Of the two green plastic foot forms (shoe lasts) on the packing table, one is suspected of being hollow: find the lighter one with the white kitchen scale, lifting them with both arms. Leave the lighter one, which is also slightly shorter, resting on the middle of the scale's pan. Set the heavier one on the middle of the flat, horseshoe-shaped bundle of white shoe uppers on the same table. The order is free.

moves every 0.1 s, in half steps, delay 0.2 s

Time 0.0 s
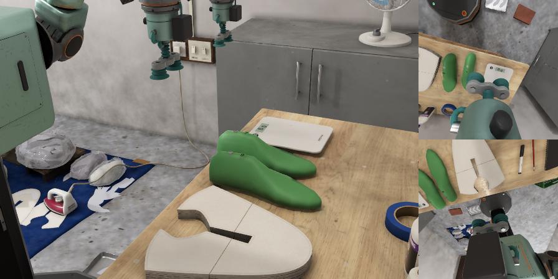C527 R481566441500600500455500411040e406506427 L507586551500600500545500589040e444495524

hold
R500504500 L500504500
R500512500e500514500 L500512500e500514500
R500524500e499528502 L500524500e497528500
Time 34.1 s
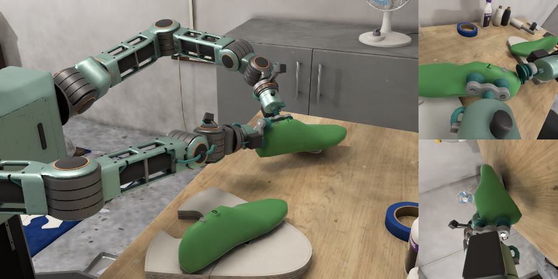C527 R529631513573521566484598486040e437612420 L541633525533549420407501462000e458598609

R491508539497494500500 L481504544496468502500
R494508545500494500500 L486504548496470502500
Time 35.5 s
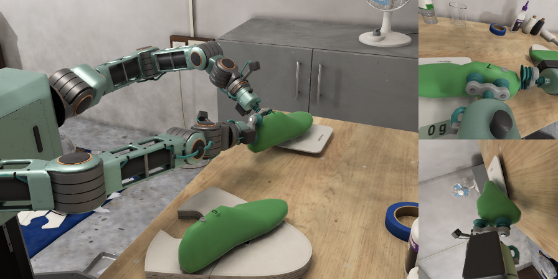C527 R526635523568521570485598485040e437614429 L534637537558549435425500434000e446619618

R499514502 L501508498
R499510502 L512506507
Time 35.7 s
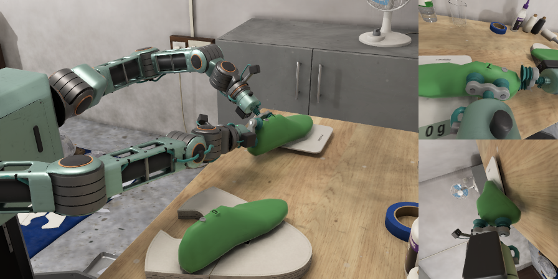C527 R526637523568521570485598485040e437615429 L534639537558549435425501433000e445620619

L523506519
R495498496 L532506527
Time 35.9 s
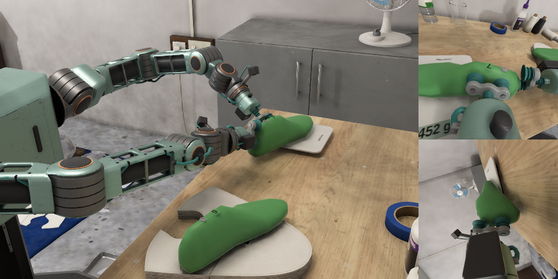C527 R526638523568521570485598485040e437616429 L535639538559548435425501433000e445620619

R489490488 L537504534
R483484480 L533504530
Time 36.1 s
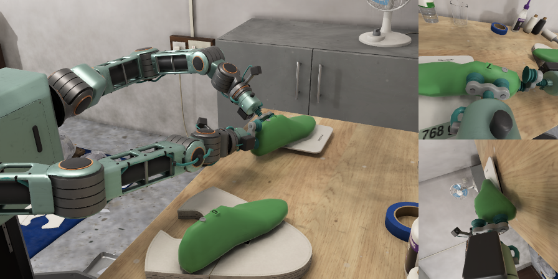C527 R526639523568521570485598485040e437615429 L538640540558548434425500434000e446619618

R479480475 L526506522502500501530
R478478474 L514506512
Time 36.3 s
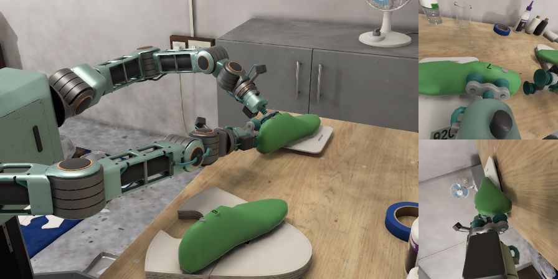C527 R524637520568521570485598485040e437614425 L542640544558548434425500434000e447617618

R478480476 L503506505
R481484482
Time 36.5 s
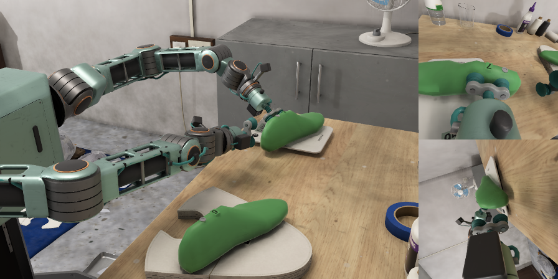C527 R522635518568521570485598485040e437612420 L544640546558547434425500434000e447617618

R486486486
R492492491
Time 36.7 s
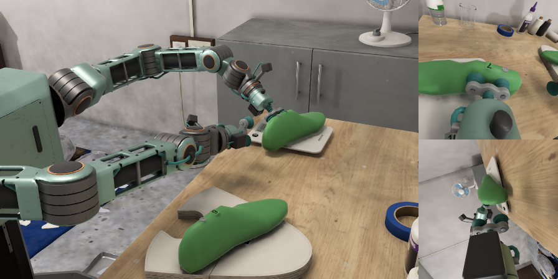C527 R519633516568521570485598485040e436610416 L544640546558548434425500434040e447617618

hold
hold
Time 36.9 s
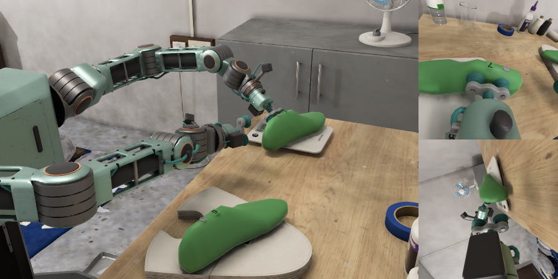C527 R518631514568521570485598485040e436610415 L544640546558548434425500434040e447617618

L488482508
L474462515
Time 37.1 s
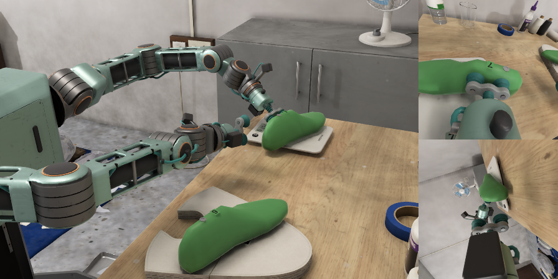C527 R518631514568521570485598485040e436610415 L544640546558548434425500434040e447617618

L463442501
L457432480
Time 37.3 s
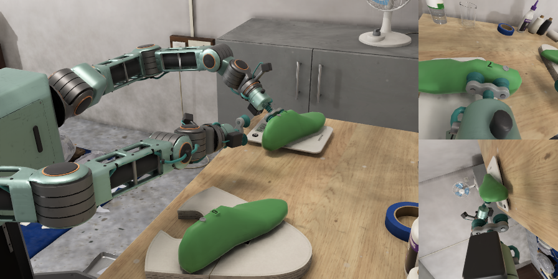C527 R518631514568521570485598485040e436610415 L542638547558548434425500434040e445619619

L457428464
L459430458
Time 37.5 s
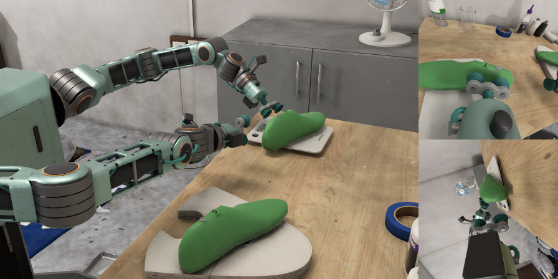C527 R518631514568521570485598485040e436610415 L538631547558548434425500434040e445620619

L468442463
L476456472
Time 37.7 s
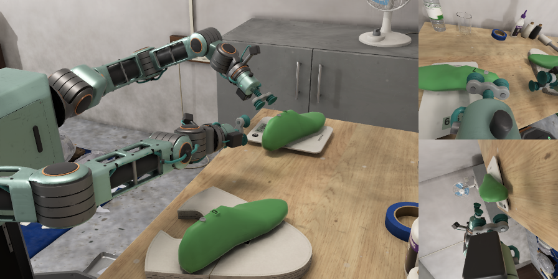C527 R518631514568521570485598485040e436610415 L533623542558548435425500434040e446618618

L487478484
L497492495
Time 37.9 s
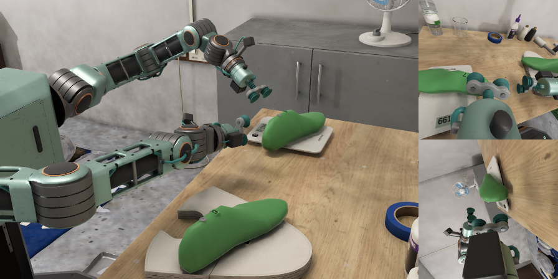C527 R518631514568521570485598485040e436610415 L530617539558548435425500434040e447615618

L500498500
hold
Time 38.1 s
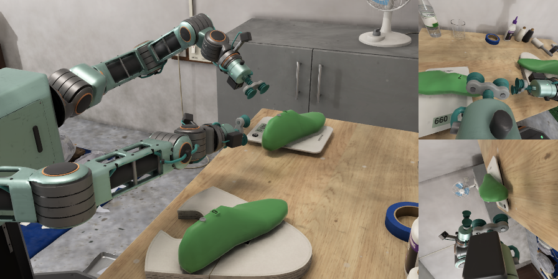C527 R518631514568521570485598485040e436610415 L529616538558549435425500434040e447614618

hold
hold
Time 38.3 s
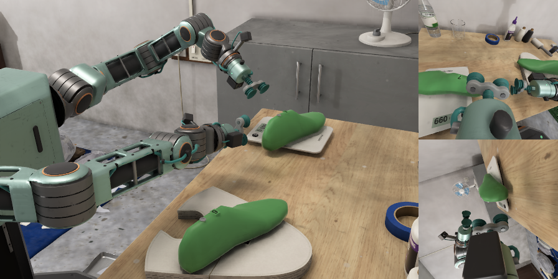C527 R518631514568521570485598485040e436610415 L529616538558549435425500434040e447614618

hold
hold
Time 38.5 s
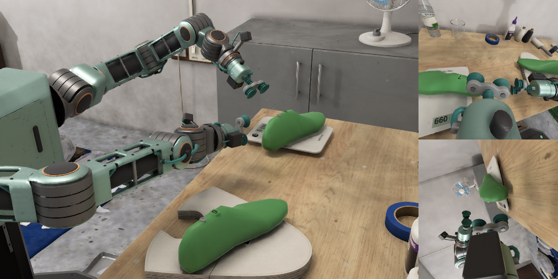C527 R518631514568521570485598485040e436610415 L529616538558548434425500434040e447614618

hold
hold
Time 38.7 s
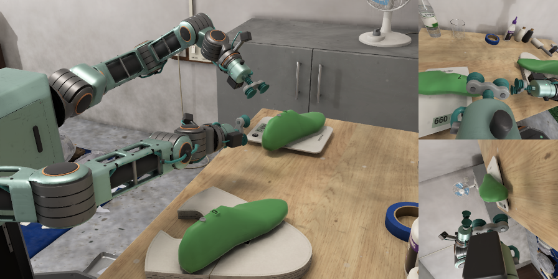C527 R518631514568521570485598485040e436610415 L529616538558548434425500434040e447614618

hold
hold
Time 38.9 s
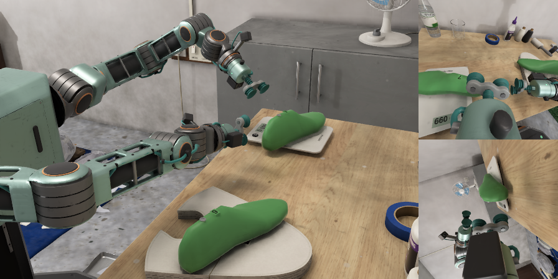C527 R518631514568521570485598485040e436610415 L529616538558548434425500434040e447614618

hold
hold
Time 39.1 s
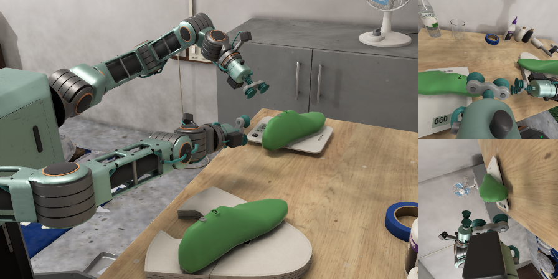C527 R518631514568521570485598485040e436610415 L529616538558548434425500434040e447614618

done
